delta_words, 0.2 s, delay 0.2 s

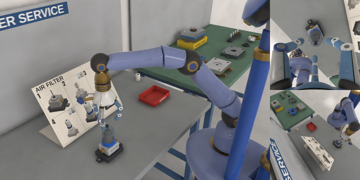R -127 631 806, 0 100 0, 17 0 99, 67, tips 0 -42 146, 36 21 146, -36 20 146. Base. Camera 1699, -1 52 85, 100 2 0

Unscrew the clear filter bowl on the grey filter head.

R right 2 down 42 away 1 cw 37 close 7t500502500i498499500m502499500 B500500500
